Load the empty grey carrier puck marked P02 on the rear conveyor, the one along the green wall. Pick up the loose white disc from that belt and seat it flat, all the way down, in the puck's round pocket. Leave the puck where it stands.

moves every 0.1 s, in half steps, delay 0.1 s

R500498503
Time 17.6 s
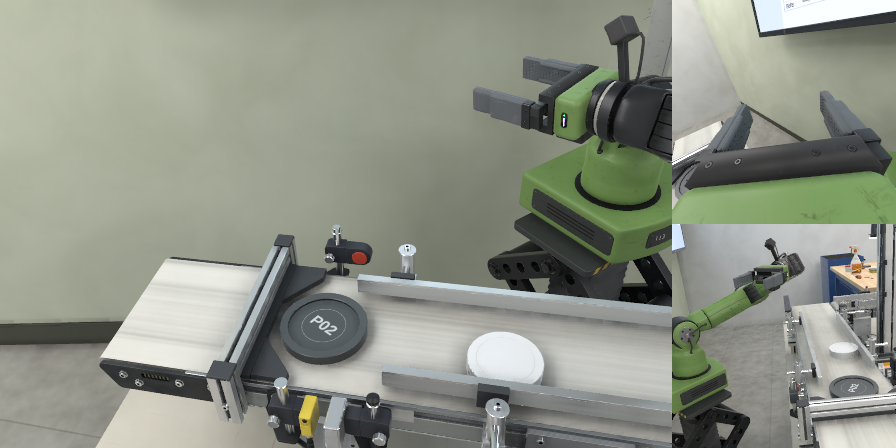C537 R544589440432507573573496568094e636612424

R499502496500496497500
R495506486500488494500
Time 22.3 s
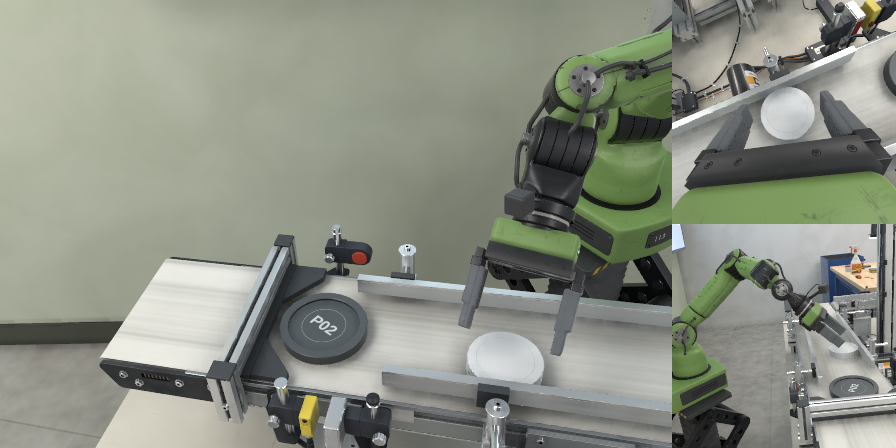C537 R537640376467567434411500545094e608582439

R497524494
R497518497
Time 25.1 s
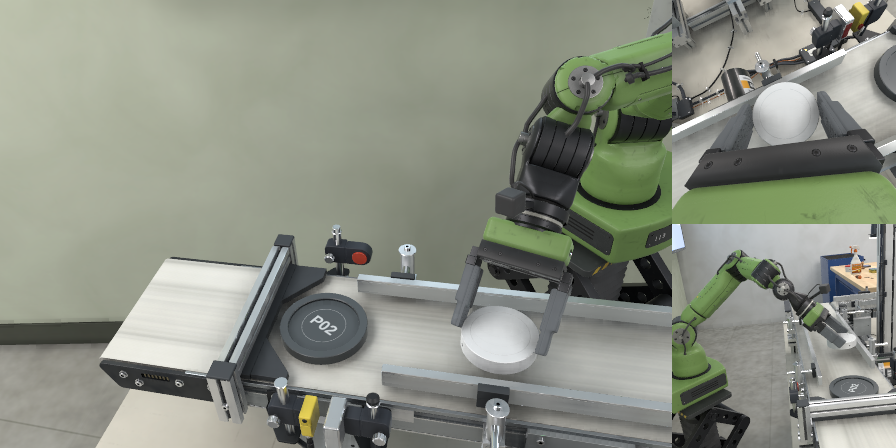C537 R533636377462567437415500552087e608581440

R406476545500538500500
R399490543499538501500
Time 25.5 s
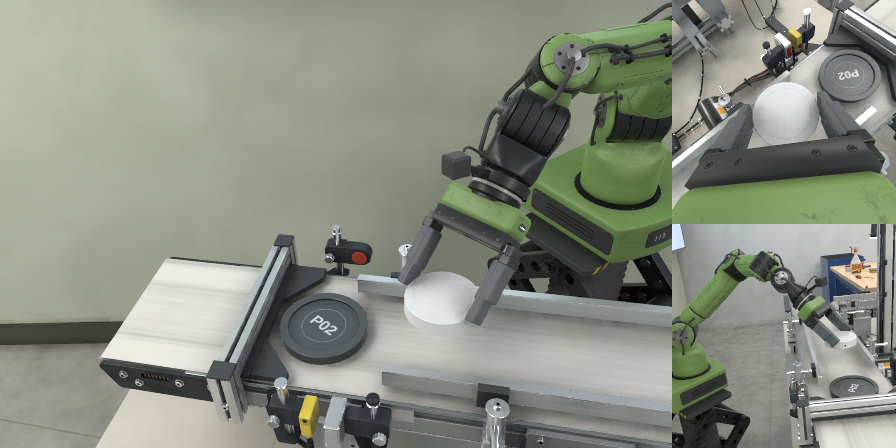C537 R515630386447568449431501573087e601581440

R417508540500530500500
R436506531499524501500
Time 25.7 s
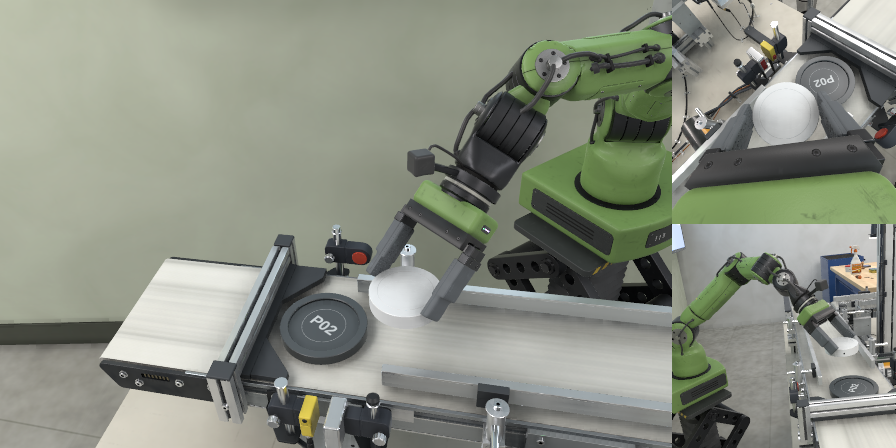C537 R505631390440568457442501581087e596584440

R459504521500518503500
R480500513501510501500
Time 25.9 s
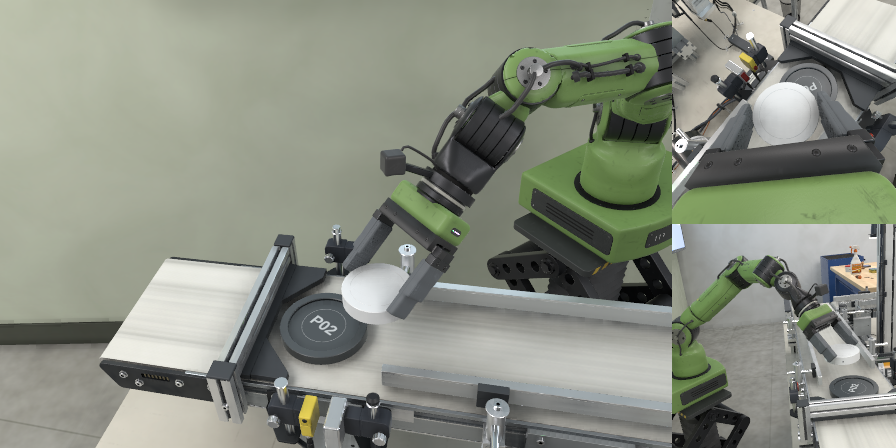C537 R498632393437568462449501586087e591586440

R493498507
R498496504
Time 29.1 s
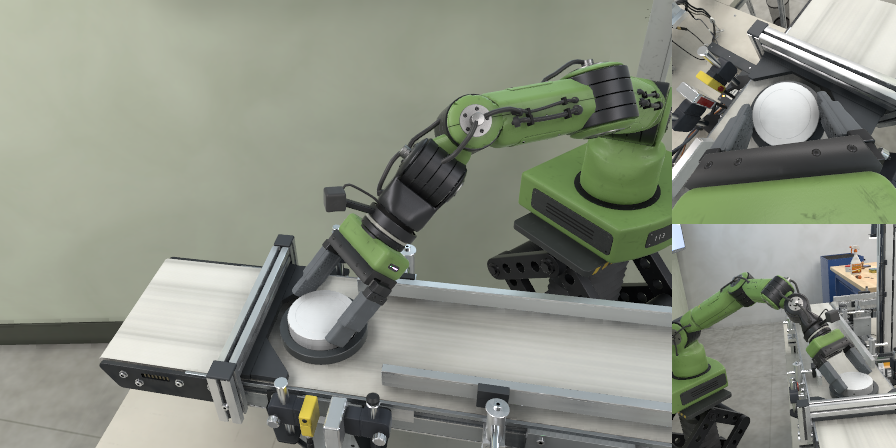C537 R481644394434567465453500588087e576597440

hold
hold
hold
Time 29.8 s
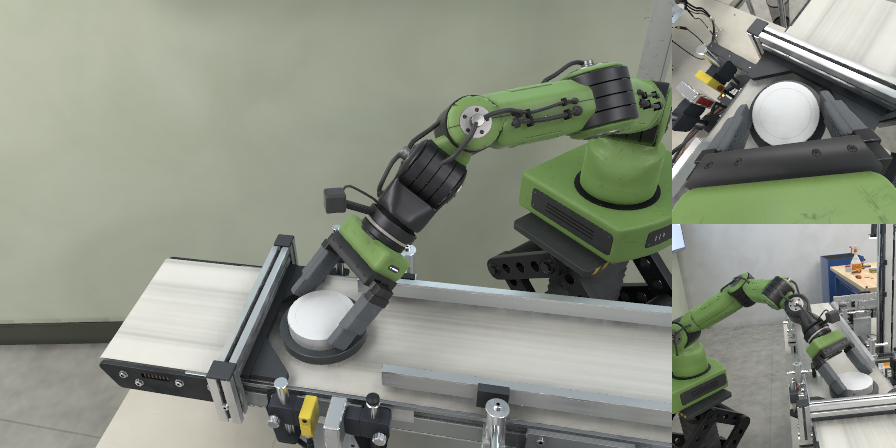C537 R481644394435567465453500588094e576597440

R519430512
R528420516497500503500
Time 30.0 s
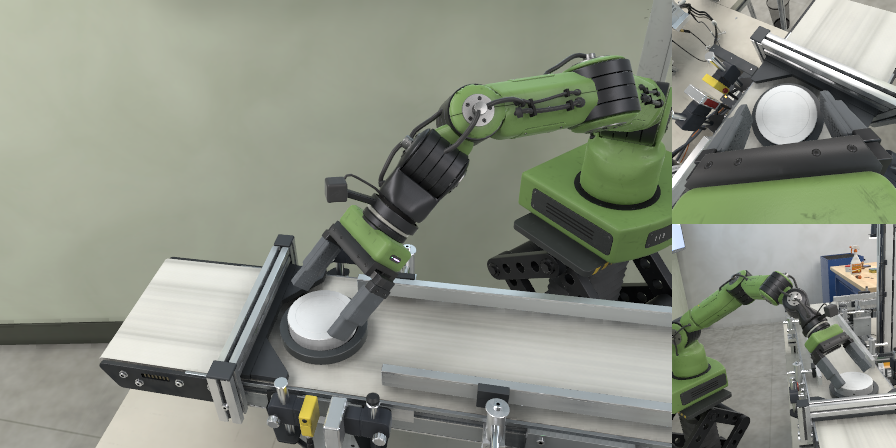C537 R482640395434567465453500588094e577595441

R533418519
R533432519497500503500
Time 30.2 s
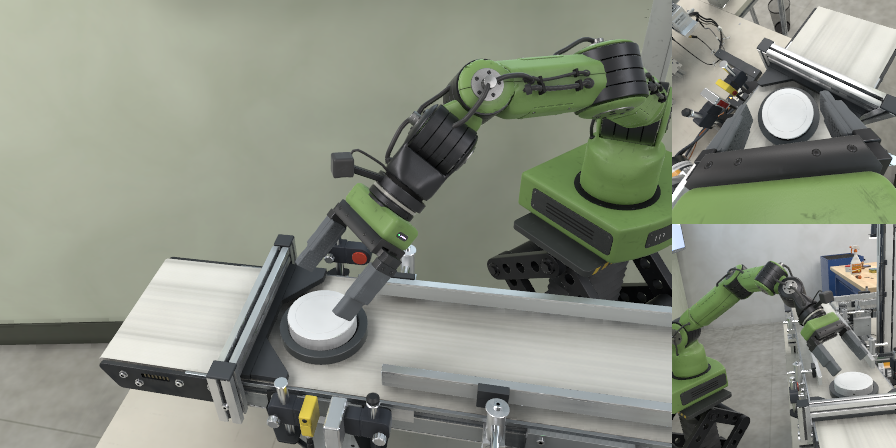C537 R484631396434566465453500588094e579590443

R523450514
R514470509
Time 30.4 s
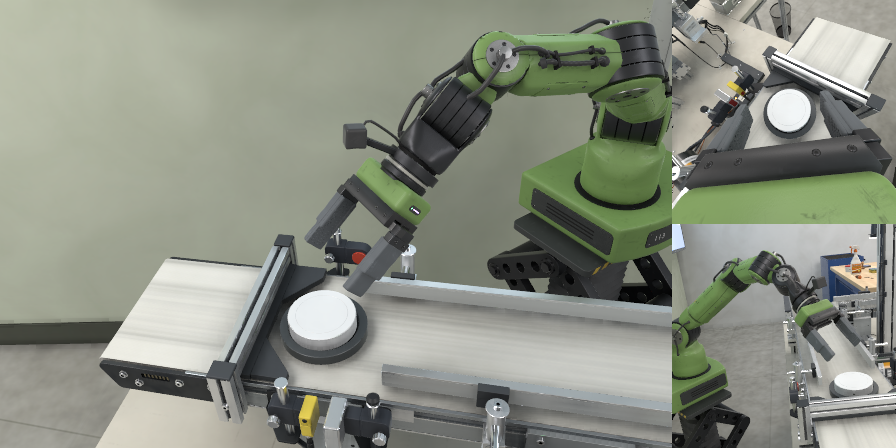C537 R488624398433565464453501588094e583585444

R505486506501502501500
hold
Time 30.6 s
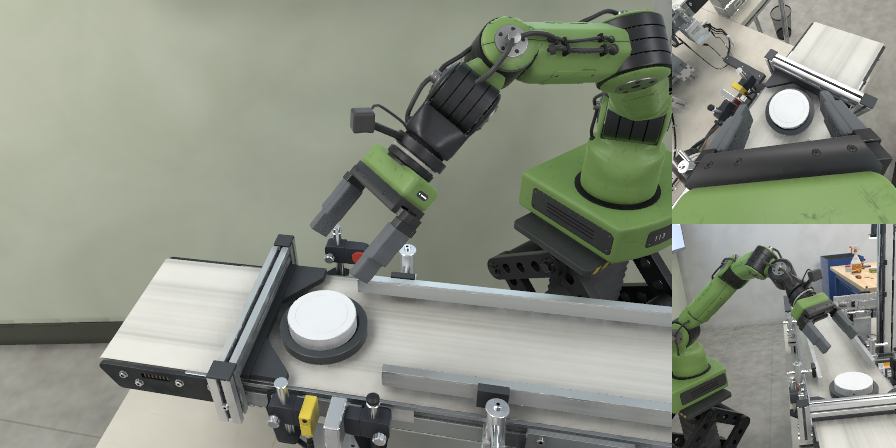C537 R489621399433565464453501588094e585584445

hold
hold
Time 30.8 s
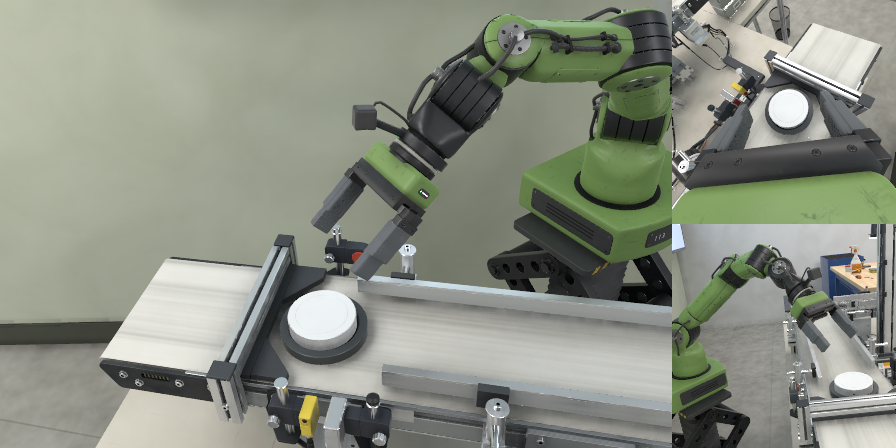C537 R490621399432564464454500589094e586583445

hold
hold
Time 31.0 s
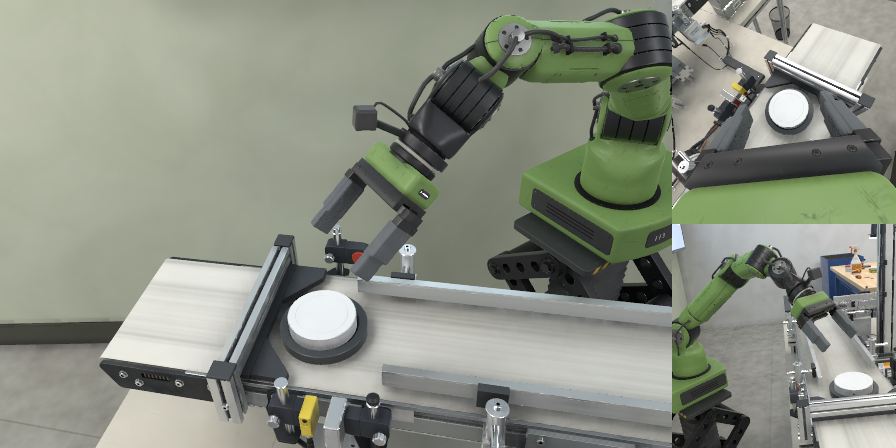C537 R490621399432564465454500589094e586583445

hold
hold
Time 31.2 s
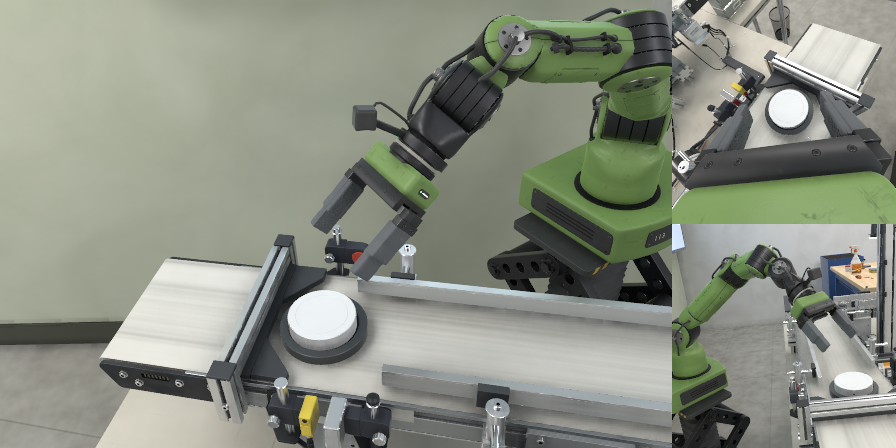C537 R489621399432564465454500589094e586583445

hold
hold
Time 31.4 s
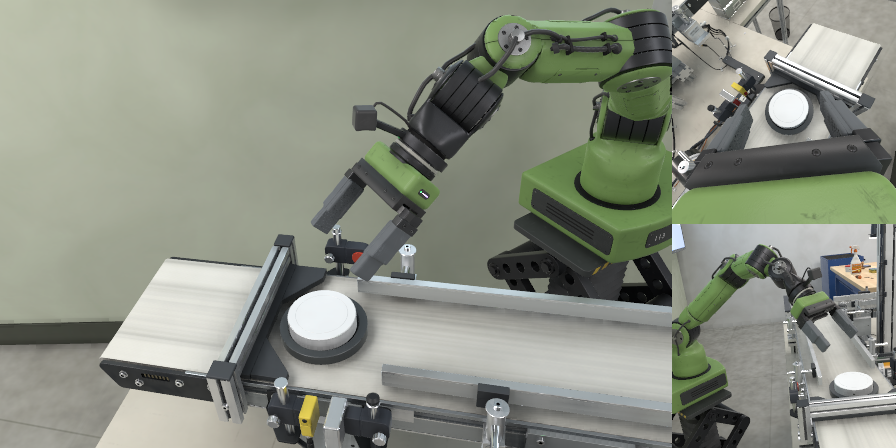C537 R490621399432564465454500589094e586583445

hold
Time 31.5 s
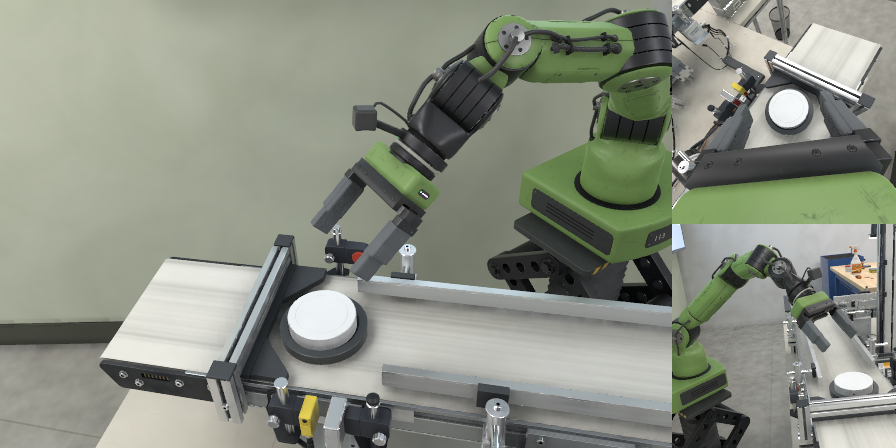C537 R490621399432564465454500589094e586583445

hold
hold
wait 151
done
